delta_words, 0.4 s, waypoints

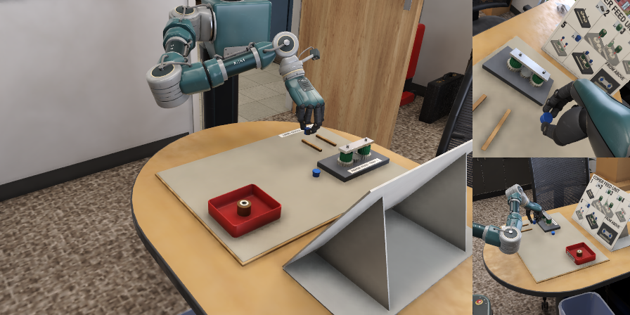R 201 465 992, 0 100 0, 57 0 -82, 13, tips 14 32 124, 24 60 126, 6 60 125, -10 40 62, -21 40 56. Base. Camera 566, 1 49 87, 100 -1 0

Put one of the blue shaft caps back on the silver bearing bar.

R right 91 up 18 near 13 tipaway 0 close 13t502512496i499493498m500495498r500501496l500501497 B500500500
